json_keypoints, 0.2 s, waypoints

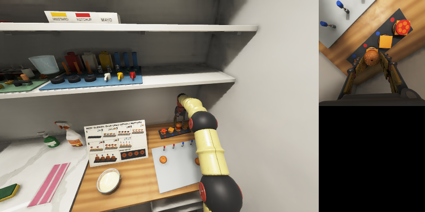R 791 -23 96, 0 0 -100, 44 90 0, 56. Base. Camera 69 188 807, 82 -3 -57, -4 -100 0
{"arm": {"points": [791.0, -23.2, 215.5, 774.3, -57.4, 95.6, 807.6, 10.5, 95.5]}, "base": [0.0, 0.0, 0.000]}

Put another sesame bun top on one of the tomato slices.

{"arm": {"points": [790.2, -23.4, 202.9, 774.2, -56.0, 83.0, 806.0, 8.7, 82.8]}, "base": [0.0, -0.1, 0.000]}
